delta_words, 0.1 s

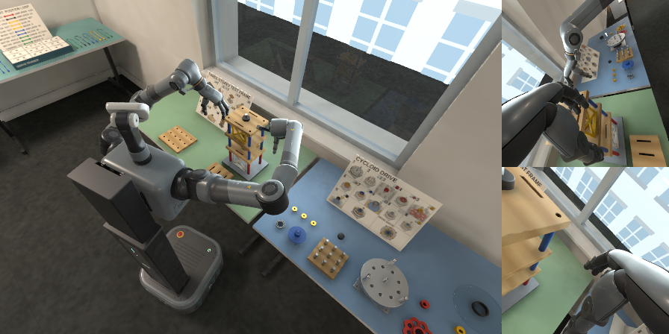R 169 903 885, 0 100 0, 46 0 89, 96, tips 17 -13 122, 29 106 123, 6 107 125, -18 107 121. L -142 766 931, 1 100 1, -98 0 20, 70, tips 17 -3 124, 27 -90 125, 6 -90 125, -13 -41 66. Base. Camera 1207, 2 78 63, 100 -3 0

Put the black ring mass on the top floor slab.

R right 0 L left 11 down 1 near 4 tipaway 0 close 1t500500500i500500500m500499500r500500500 B500500500
